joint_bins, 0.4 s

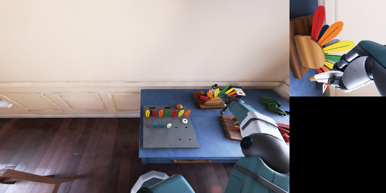R joints -36 57 63 2 -60, 733 457 245, 72 -12 -68, 18 98 2, 2, tips 15 37 124, 21 53 125, 5 53 125. Torso joints 667. Base. Head 70 50. Camera -34 246 855, 22 60 -77, 94 -34 0

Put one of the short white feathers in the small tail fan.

150 131 120 133 129 0 128 128 128 128 128 128 128 128 128 128 128 128 128 128 128
